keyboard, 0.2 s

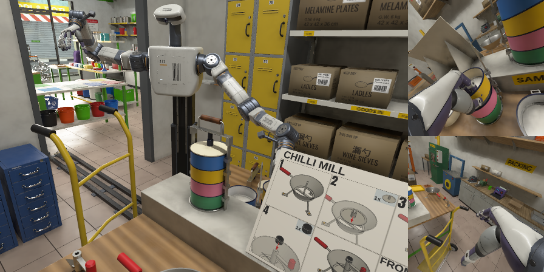R -614 51 1325, 31 91 -28, -27 -20 -94, 96, tips 15 -12 123, 21 106 124, 4 106 125, -13 107 122, -28 104 102. L 271 494 836, -20 94 -26, 17 29 94, 0, tips 16 -37 124, 23 -52 126, 4 -49 125, -12 -48 121, -26 -55 108. Base. Camera 638, 1 34 94, 100 -2 0

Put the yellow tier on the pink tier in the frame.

L> d1 f8 middle 0 3 -2
